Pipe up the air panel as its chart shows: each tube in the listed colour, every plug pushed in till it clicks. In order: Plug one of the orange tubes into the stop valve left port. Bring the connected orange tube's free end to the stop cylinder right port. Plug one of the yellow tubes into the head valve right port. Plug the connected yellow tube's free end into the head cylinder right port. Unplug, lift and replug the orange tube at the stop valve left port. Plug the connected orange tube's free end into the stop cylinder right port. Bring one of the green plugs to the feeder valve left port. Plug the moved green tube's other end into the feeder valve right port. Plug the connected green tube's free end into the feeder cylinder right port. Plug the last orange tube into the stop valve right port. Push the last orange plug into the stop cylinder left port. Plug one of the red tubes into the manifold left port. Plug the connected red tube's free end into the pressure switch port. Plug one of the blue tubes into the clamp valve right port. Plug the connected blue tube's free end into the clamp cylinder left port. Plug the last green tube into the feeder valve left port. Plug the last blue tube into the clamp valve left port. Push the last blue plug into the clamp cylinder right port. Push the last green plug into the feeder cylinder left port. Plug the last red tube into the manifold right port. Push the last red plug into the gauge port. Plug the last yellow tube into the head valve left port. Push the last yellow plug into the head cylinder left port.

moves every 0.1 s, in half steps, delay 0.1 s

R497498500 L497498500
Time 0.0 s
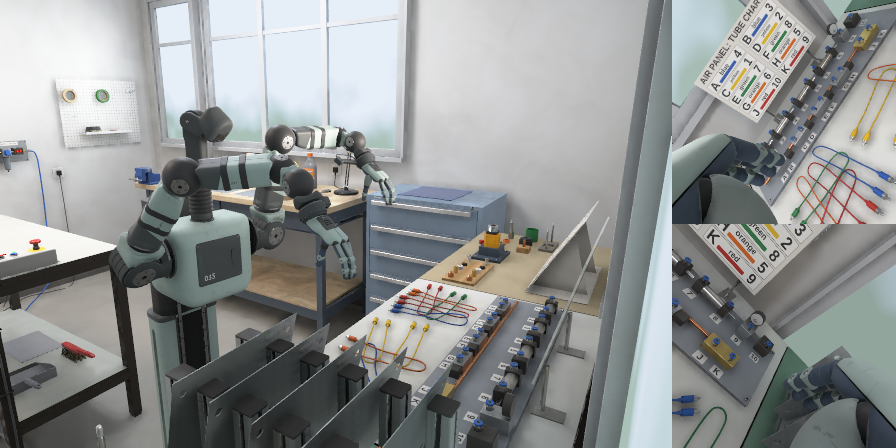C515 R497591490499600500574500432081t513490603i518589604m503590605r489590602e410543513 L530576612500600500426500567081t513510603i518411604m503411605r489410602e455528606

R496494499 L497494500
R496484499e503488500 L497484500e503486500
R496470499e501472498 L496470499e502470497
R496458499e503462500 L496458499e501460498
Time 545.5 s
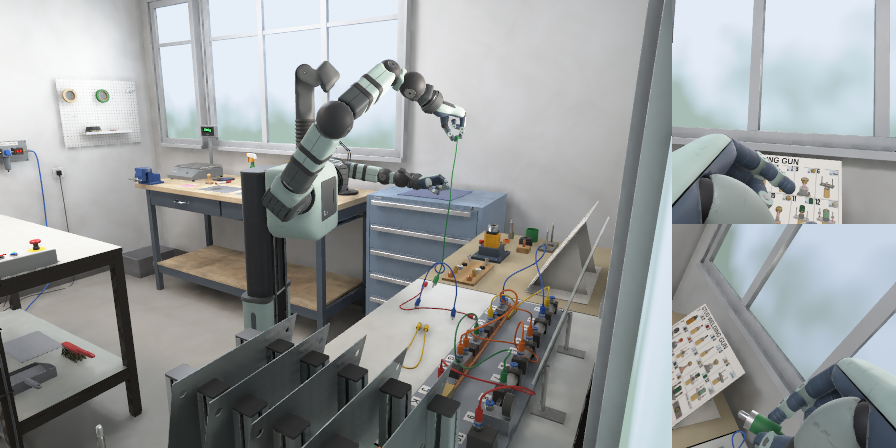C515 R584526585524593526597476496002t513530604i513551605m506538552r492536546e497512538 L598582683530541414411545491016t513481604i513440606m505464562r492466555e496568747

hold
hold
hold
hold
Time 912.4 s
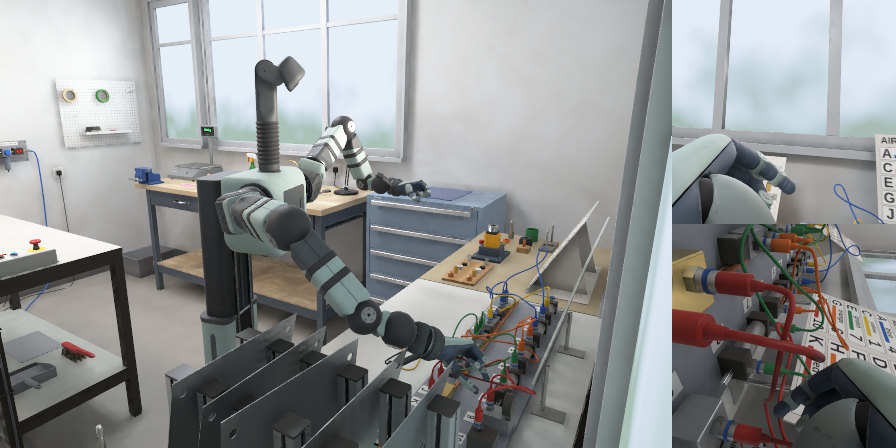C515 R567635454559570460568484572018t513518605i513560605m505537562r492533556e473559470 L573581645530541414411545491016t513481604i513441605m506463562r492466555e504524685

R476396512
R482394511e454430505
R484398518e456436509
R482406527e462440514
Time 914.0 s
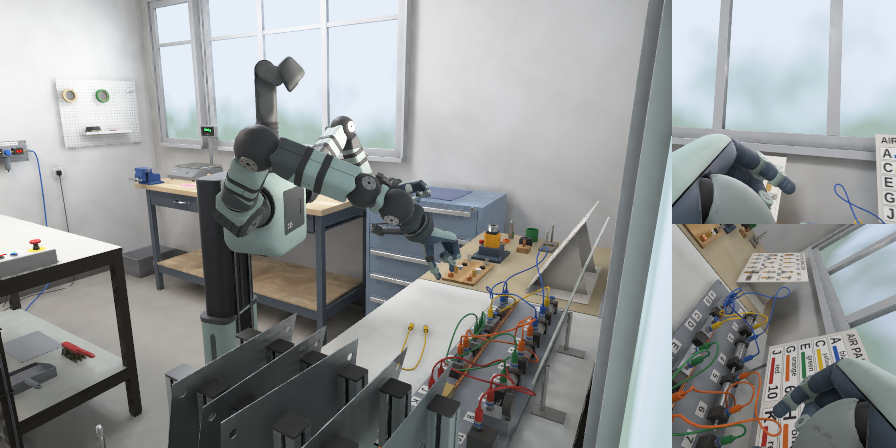C515 R556592489523597497581483556017t513519605i513560605m505537563r492533556e460524480 L573581646530541414411545491016t513481604i513441605m506463562r492466555e504524685

R506510555529504522500
R507512553529504522500
R508514552530506523500
R510516550530506523500
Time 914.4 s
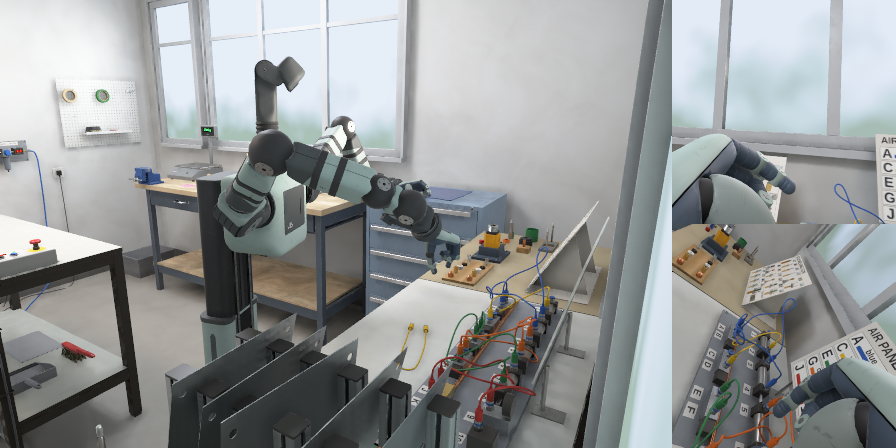C515 R558594502505598518586486549017t513519605i513560605m505537563r492533556e467527481 L573581646530541414411545491016t513481604i513441605m506463562r492466555e504524685

R510518550529506522500
R512520550529506522500
R512522550529506522500
R514524548527506523500
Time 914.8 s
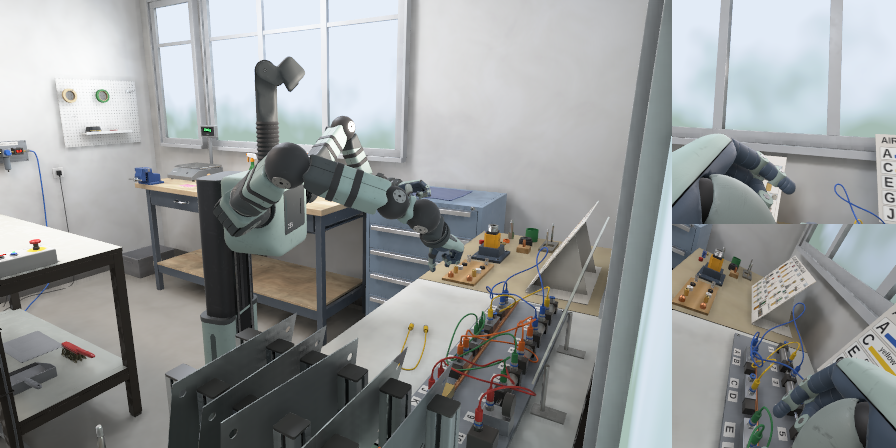C515 R560598514490591539590492542017t513519605i513560605m505537563r492533556e475533481 L573581646530541414411545491016t513481604i513441605m506463562r492466555e504524685

R513522545529506522500
R512520540525506519500
R506514525516504512500
hold
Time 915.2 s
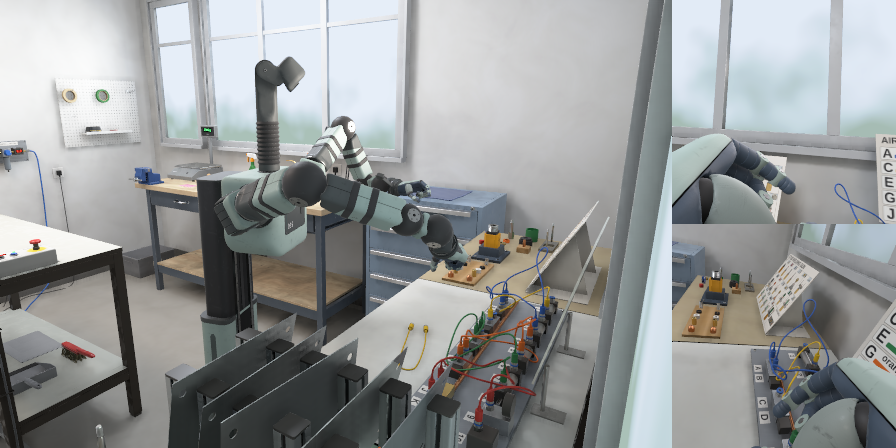C515 R563603524478579558593499537017t513519605i513560605m505537563r492533556e482543482 L574581646530541414411545491016t513481604i513441605m506463562r492466555e504524685

hold
hold
hold
hold
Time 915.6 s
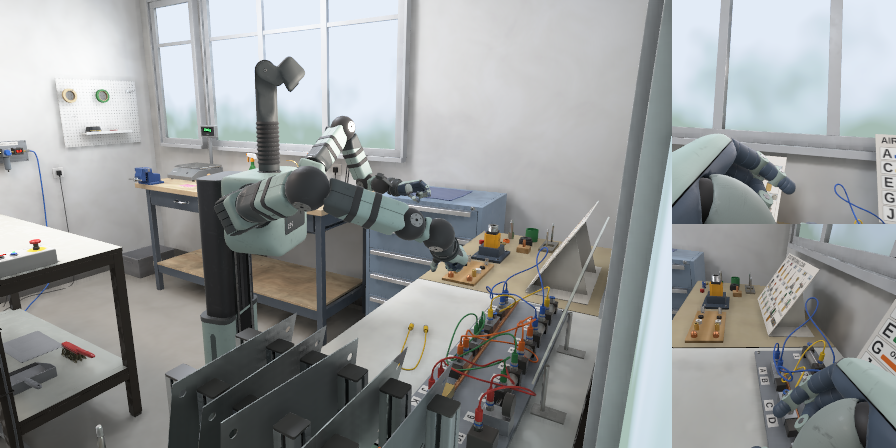C515 R564603526477577560593500537017t513519605i513560605m505537563r492533556e483544482 L573581646530541414411545491016t513481604i513441605m506463562r492466555e504524685

B500505496
B500513489
B500522480
B500530473
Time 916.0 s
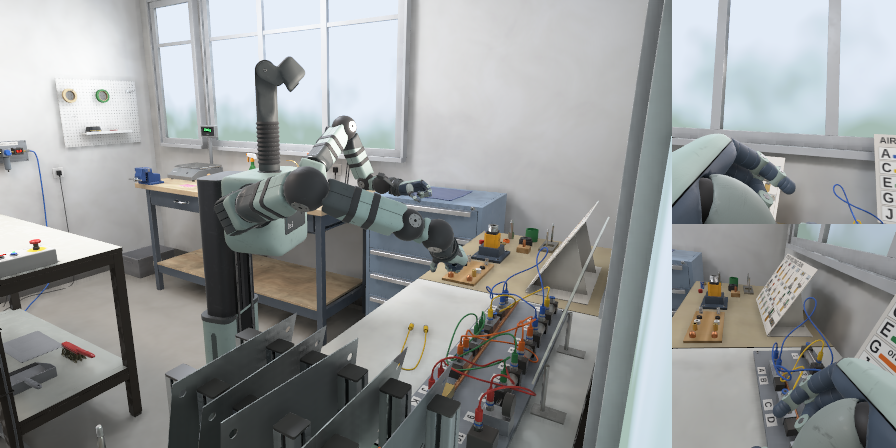C515 R563603525478577560594500535017t513519605i513560605m505537563r492533556e482544483 L575581645528541414411545493016t513481604i513441605m506463562r492466555e506524686

B500538466
B500544460
B501550455
B501555451
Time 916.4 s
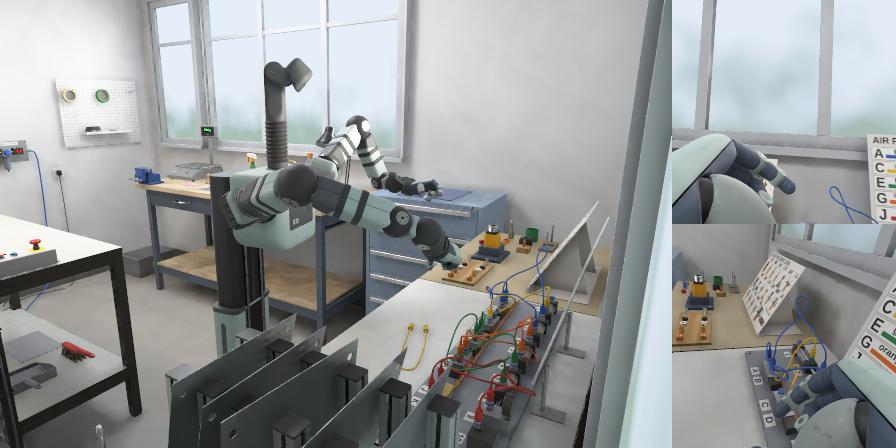C515 R562603528484577562597500526017t513519605i513560605m505537563r492533556e477544494 L585581646520541411411545501016t513481604i513441605m506463562r492466555e521524694

B501558448
B502560447
B502560446
B502559446
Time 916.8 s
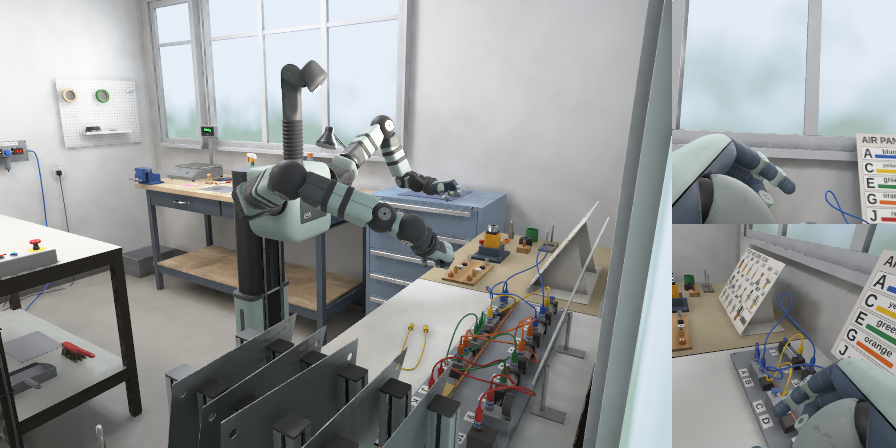C515 R560603533494577564599500510017t513519605i513560605m505537563r492533556e471544512 L601581646506541409412545515016t513481604i513441605m506463562r492466555e545525703

B501557448
B501554452
B501549456
B501543462
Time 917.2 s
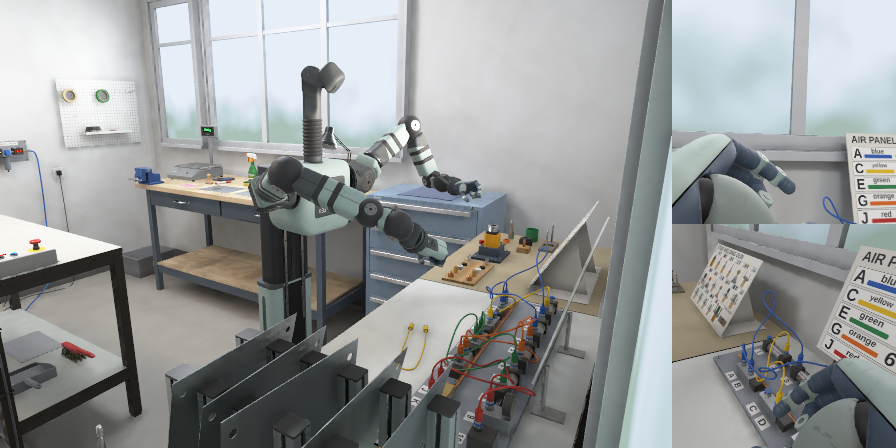C515 R559603538504577564600500494017t513519605i513560605m505537563r492533556e467544532 L618581643491541409416545529016t513481604i513441605m506463562r492466555e571524708

B500536468
B500528475
B500520482
B500511490
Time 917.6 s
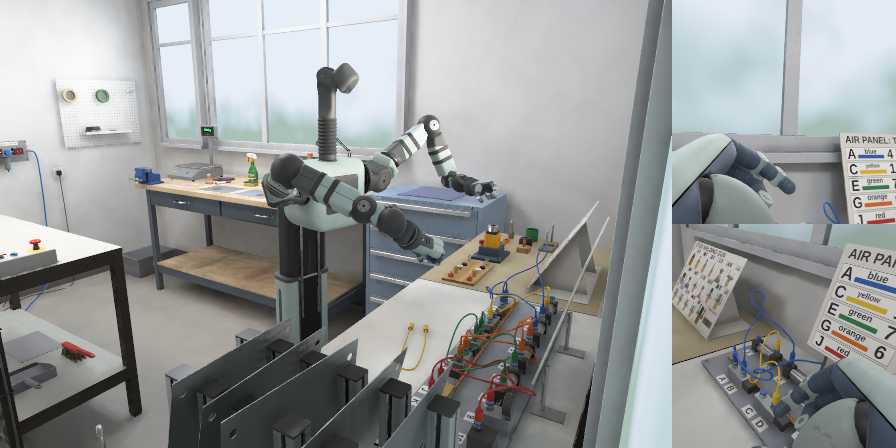C515 R559603541510577563599500484017t513519605i513560605m505537563r492533556e467544544 L628581640482541411419545537016t513481604i513441605m506463562r492466555e587524709

hold
hold
hold
hold
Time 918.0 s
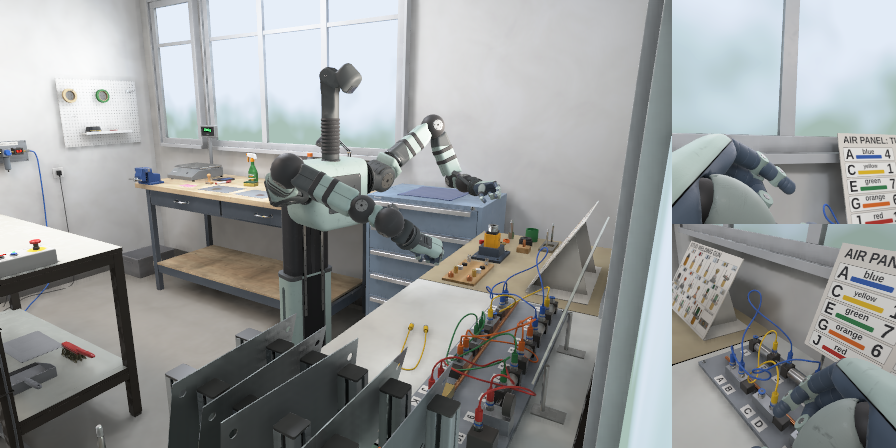C515 R558603542511577563598500483017t513519605i513560605m505537563r492533556e467544546 L629581639480541411420545539016t513481604i513441605m506463562r492466555e590524709

hold
hold
hold
hold
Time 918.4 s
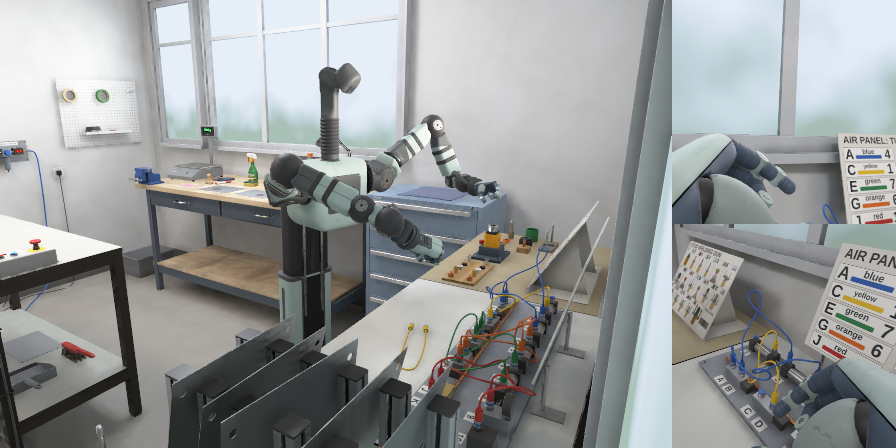C515 R559603542511577563598500483017t513519605i513560605m505537563r492533556e467544546 L630581639480541411420545539016t513481604i513441605m506463562r492466555e590524709

hold
R492528497500502500500
R491560496
R492588497
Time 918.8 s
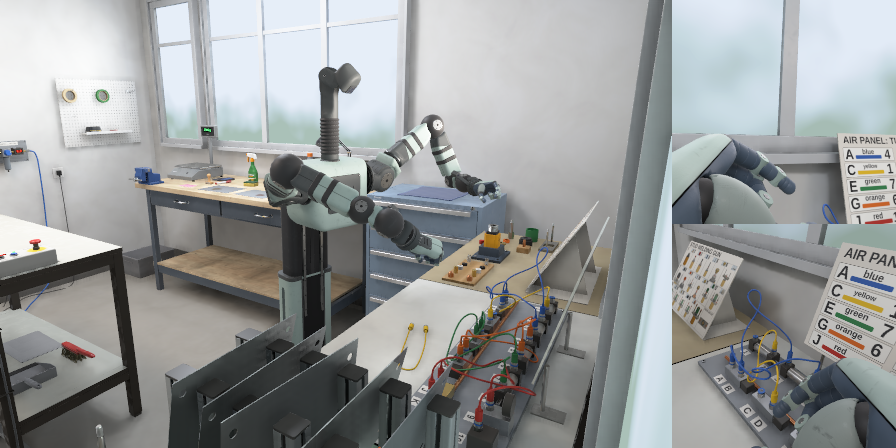C515 R558606541512577563598500482017t513519605i513560605m505537563r492533556e467545546 L629581639480541411420545539016t513481604i513441605m506463562r492466555e590524709

R495602496
R497608498
R497606500
R498602503
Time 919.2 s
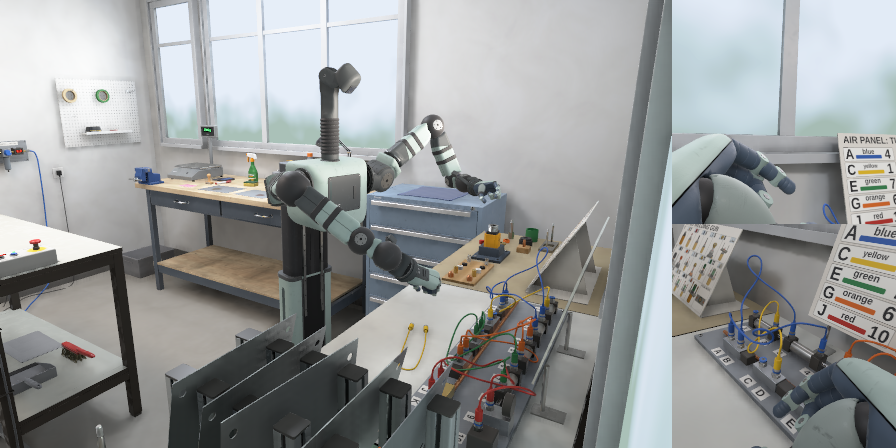C515 R558630541511577563598500482017t513519605i513560605m505537563r492533556e472561544 L629581639480541411420545539016t513481604i513441605m506463562r492466555e590524709

R497594500
R497574500500502500500
R497552500
R497526500
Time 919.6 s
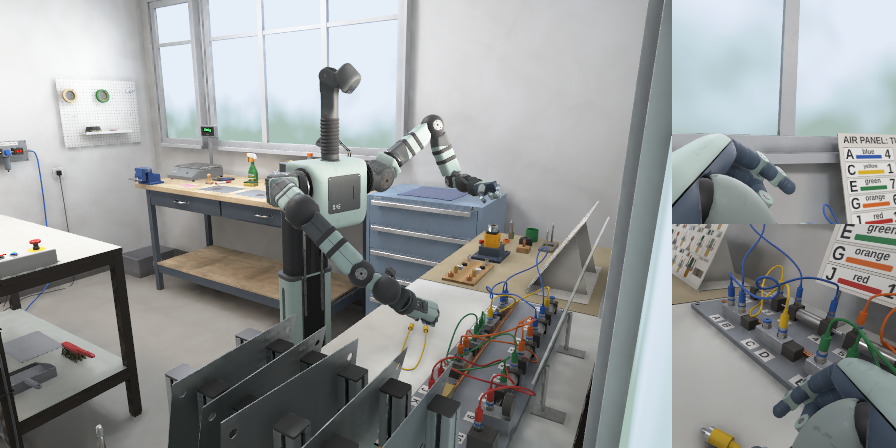C515 R558647541511577563598500482017t513519605i513560605m505537563r492533556e476571544 L629581639480541411420545539016t513481604i513441605m506463562r492466555e590524709

hold
hold
R496498502
hold
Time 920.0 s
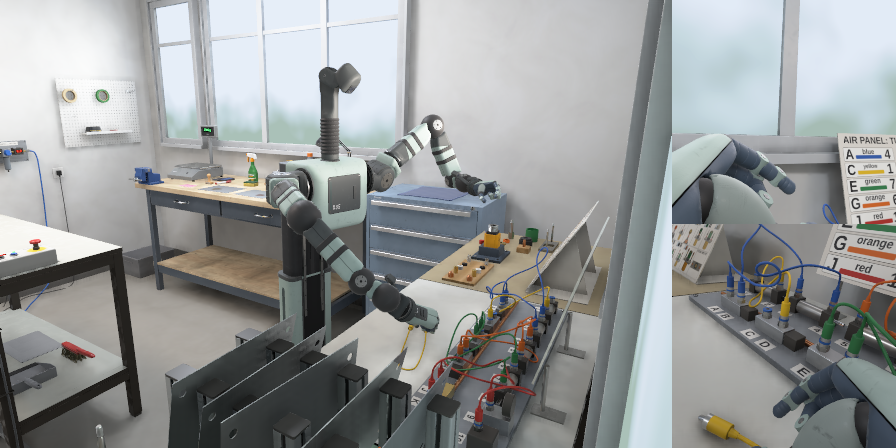C515 R558651541512577563598500482017t513519605i513560605m505537563r492533556e477574545 L629581639480541411420545539016t513481604i513441605m506463562r492466555e590524709

R498500503t500503500i500498500
R502502517t500504499i500497499
R509504532498500499500t501513497i501488497m500500498r500500498
R511508538t500501500i500499500m500499500r500501500
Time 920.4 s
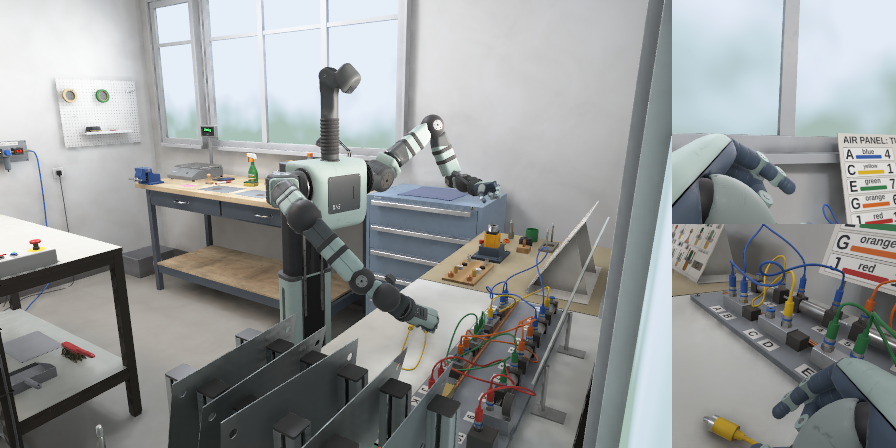C515 R558651543512577563598500481013t513522604i513558605m505537562r492533556e477574545 L629581639480541411420545539016t513481604i513441605m506463562r492466555e590524709

R509516537497502500500t501508498i501493498m500500499r500500499
R507524530497502500500t499495501i499504501m500500501r500500501
R503530522
R499528514497500500500
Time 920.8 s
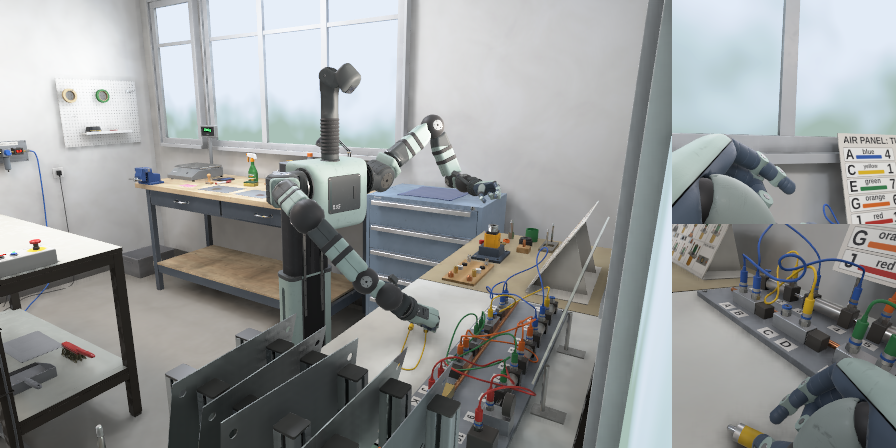C515 R561656550512578562598500481006t513526603i513554604m505536562r492534555e479574545 L629581639480541411420545539016t513481604i513441605m506463562r492466555e590524709

R498518506
R498510503
R497504500500502500500
hold
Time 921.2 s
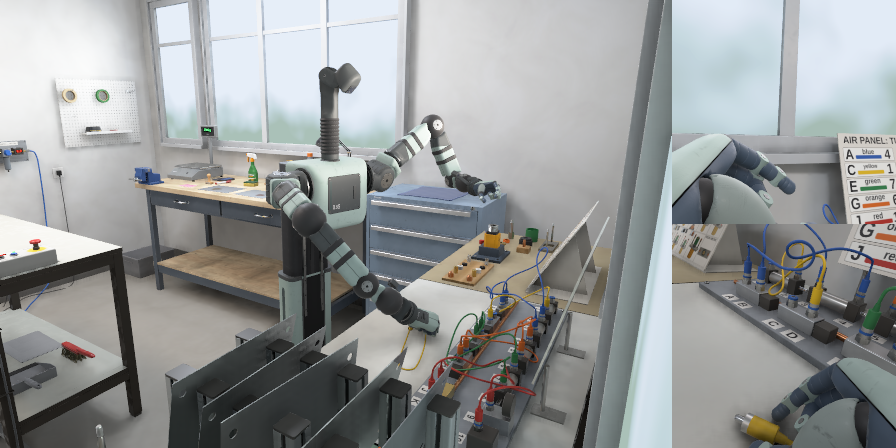C515 R561659551512579561598500480011t514522604i513556605m505536562r492534556e480576546 L629581639480541411420545539016t513481604i513441605m506463562r492466555e590524709

hold
R496506502t499501500
R496510502t499504500i500497500
hold
Rt498504500
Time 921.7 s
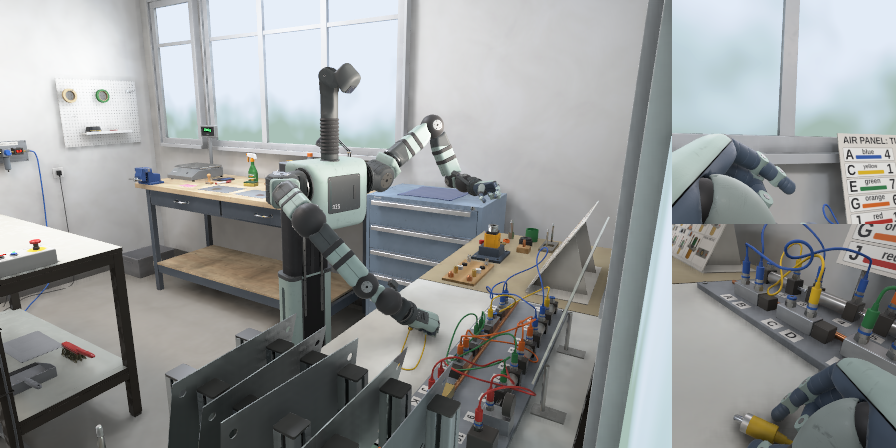C515 R561659551513579560598499480010t515523604i513556605m505536562r492534556e480577546 L629581639480541411420545539016t513481604i513441605m506463562r492466555e590524709

Rt498504500i500496500
Rt498504500
Rt498504500i500496500
Rt498505500i500495500
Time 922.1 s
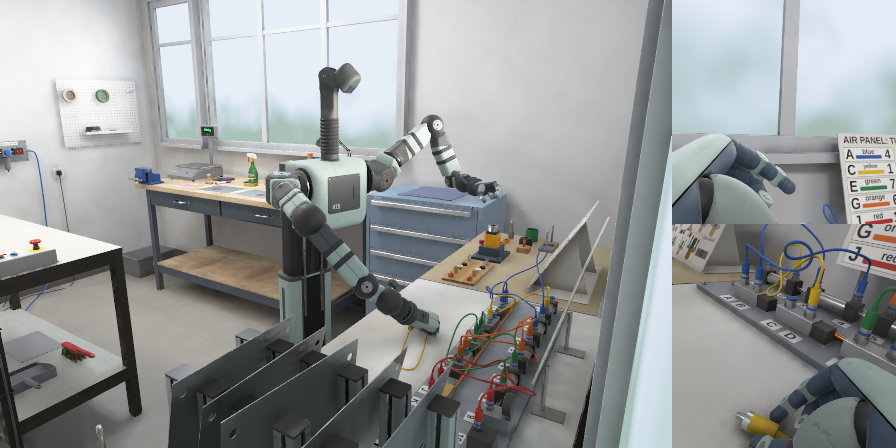C515 R562659551513579560598499480006t515527605i513554605m505536562r492534556e480577546 L629581639480541411420545539016t513481604i513441605m506463562r492466555e591525709

Rt498505500
Rt498504500i501494500
Rt499506498i501493498r500500499
Rt499512495i502487495m500500497r500500498
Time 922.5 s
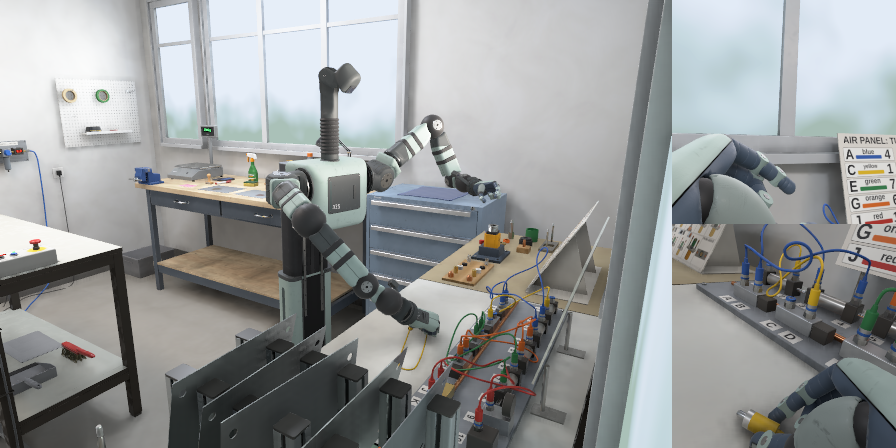C515 R561659551514579560598499480003t515529605i514552606m505536562r492534555e480577546 L629581639480541411420545539016t513481604i513441605m506463562r492466555e591525709

Rt499518492i502482492r500500497
Ri502483493
Rt500516494i503485494m500500497r500500498
Rt500514495i503487495r500500498
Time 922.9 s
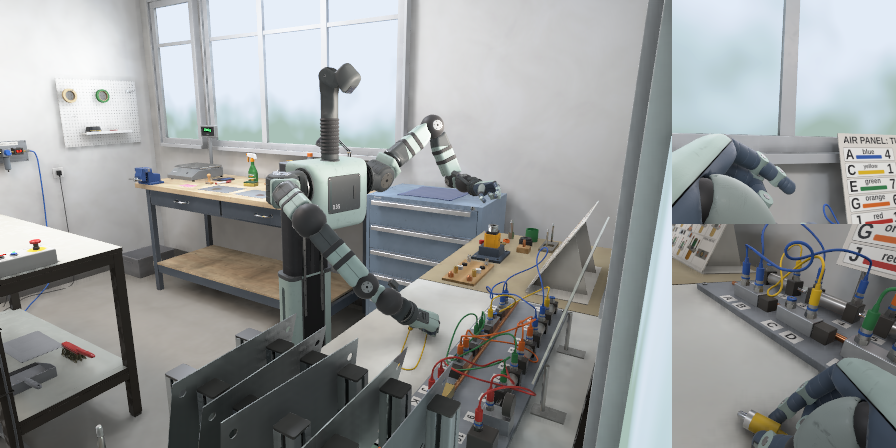C515 R562659552514579560598499480001t515530604i513550605m505537560r492534553e480577546 L629581639480541411420545539016t513481604i513441605m506463562r492466555e590525709

Rt499512496i502488496m500500497r500500498
R493510502i501489496m500500497r500500498
Rt498510497i500489497r500500498
Ri501490497m500500498r500500498
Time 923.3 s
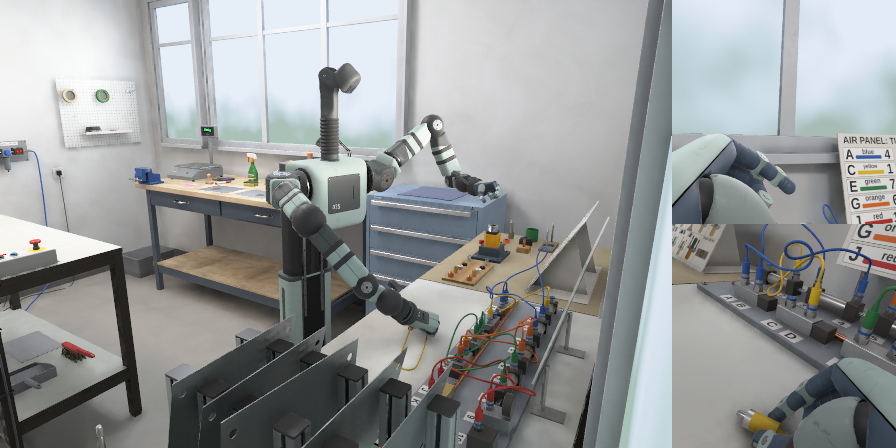C515 R561659551514578560598499480001t515530604i514551605m505537555r492534550e480577546 L629581639480541411420545539016t513481604i513441605m506463562r492466555e590524709

Rm500500498r500501498
Rt499510497
Ri501491497m500501498r500501499
R493510502t499509497r500501499
R493506502
R493502502
